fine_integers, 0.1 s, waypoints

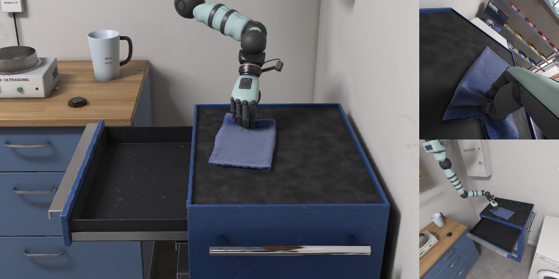R 364 241 981, 0 0 -100, 98 -22 0, 5, tips 14 32 125, 21 51 126, 5 52 126, -11 48 122, -28 49 110. Base. Camera 1953 145 1710, -90 -1 -44, -1 100 -1
36366,24051,98141,-24528,-19611,-22,474,1429,3163,12522,2071,5077,12572,500,5198,12575,-1081,4781,12220,-2838,4858,10951,0,0,0

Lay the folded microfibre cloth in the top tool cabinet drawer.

37366,24062,102141,-24478,-19660,33,0,1830,6567,11119,1887,3359,11814,500,4304,12119,-1126,4769,12185,-2878,4925,10949,-22,17,-1
